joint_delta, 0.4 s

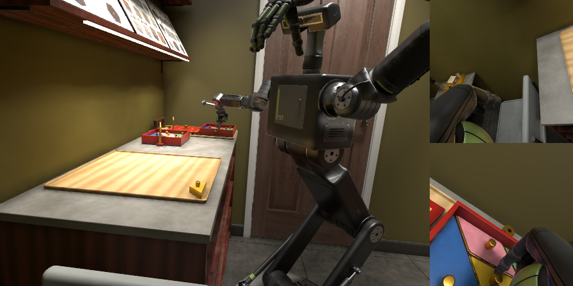R joints 117 117 -104 50 37 -72 67, -22 -889 908, -4 -5 -100, -59 -81 6, 4, tips 16 33 124, 16 58 126, 7 45 63, -10 43 56, -22 42 51. L joints 7 130 38 113 122 -78 43, 341 253 1276, 0 0 -100, -100 0 0, 96, tips 15 12 123, 21 -106 124, 4 -106 125, -13 -107 122, -28 -104 102. Torso joints 403. Base. Camera 705 789 1196, -38 -90 -22, -93 38 4

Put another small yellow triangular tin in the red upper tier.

R501500498499500501500504t500498500i500502500m500500500r500500500l500500500 B500500500
